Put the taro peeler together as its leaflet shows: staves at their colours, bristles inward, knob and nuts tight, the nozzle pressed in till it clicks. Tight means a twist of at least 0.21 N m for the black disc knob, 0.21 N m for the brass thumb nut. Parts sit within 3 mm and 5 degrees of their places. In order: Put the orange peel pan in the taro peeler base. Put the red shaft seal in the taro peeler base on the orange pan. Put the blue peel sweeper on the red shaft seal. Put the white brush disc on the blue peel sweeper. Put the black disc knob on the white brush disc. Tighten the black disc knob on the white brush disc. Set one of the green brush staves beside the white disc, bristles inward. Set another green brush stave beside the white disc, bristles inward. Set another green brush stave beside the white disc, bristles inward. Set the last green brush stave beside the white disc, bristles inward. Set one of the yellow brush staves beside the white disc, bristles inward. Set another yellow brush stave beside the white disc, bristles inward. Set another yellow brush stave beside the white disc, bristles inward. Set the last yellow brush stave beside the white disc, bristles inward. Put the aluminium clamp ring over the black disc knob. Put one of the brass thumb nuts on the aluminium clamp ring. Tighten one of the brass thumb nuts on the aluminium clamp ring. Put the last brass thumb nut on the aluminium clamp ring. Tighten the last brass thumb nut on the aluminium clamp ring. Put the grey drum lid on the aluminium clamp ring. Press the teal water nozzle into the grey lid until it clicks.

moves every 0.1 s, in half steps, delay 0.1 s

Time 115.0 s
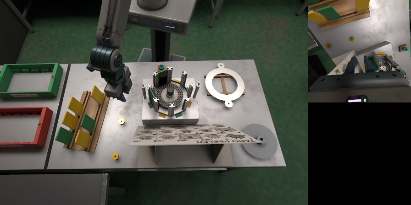C564 R460660332504600500523499597026e485556406

R398530471490400495500
R396534472490398495500
R395540470488398496500
R397544468486400497500
R397544468486400497500
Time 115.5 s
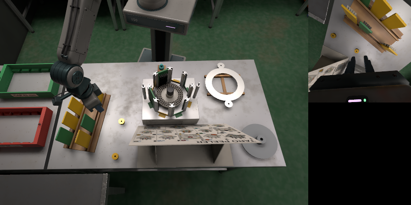C564 R435669323510599498438508578026e461571401

R400540471486404497500
R418534479489424498500
R439524486489446500500
R469512492494470500500
R489504498
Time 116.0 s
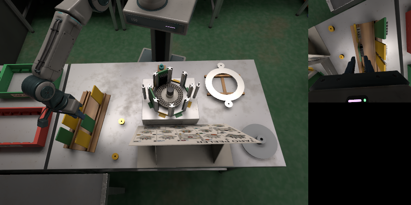C564 R416677318514599496403515521026e444596398

hold
hold
hold
hold
R509524497499498498500
R515546494499496498500
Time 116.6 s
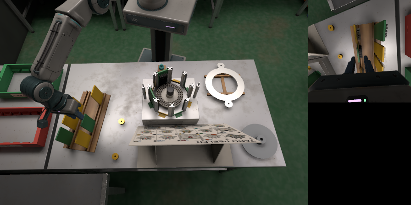C564 R415677317514599496403515519026e444598398

R515550494500496500500
R508534497
R505518502
R501508502
hold
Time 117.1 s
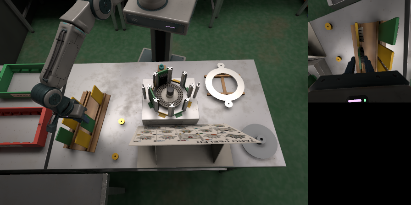C564 R418686317515599496403515517026e444603396

hold
R500502500500500500474
hold
hold
hold
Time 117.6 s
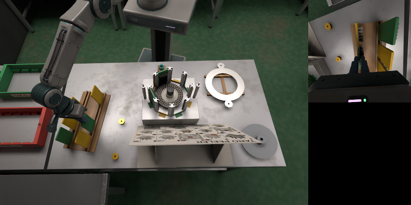C564 R418686317515599496403515517005e444603396

hold
hold
R496470501
R494434502
R508398505498498501500
R532388512500494500500
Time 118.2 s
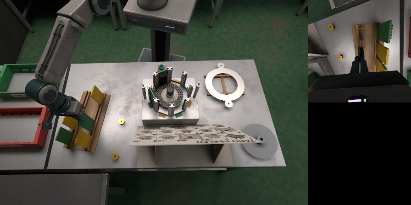C564 R417678317515599496403515517005e444599397

R557388517501492502500
R579398524499490503500
R595412531499488503500
R600422536499486504500
R606436538499486504500
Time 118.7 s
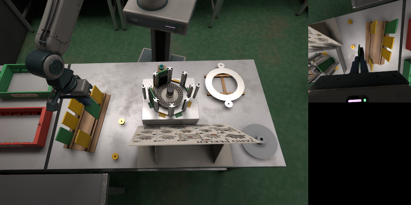C564 R436652323513599496401513508005e453571405

R606442540499486504500
R607446542501484504500
R604450539501484504500
R607456537501484504500
R613462535499484504500
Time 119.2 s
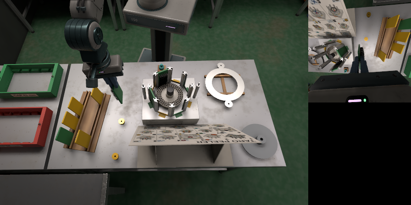C564 R463638333509600497401509495005e468550417

R617470534499484504500
R619478535499484504500
R622480536501484504500
R625478539501484504500
R626482541501484504500
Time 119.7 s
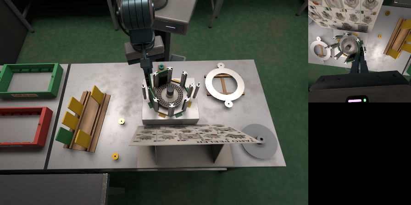C564 R494631343505600497402504480005e481540426

R622490543499482504500
R621506541499482504500
R619520540501484504500
R597538533501488504500
R570548521501490502500
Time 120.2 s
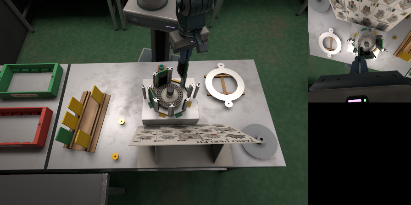C564 R526632354501600498406500466005e493537430

R536548512
R514540503
R501524502
hold
hold
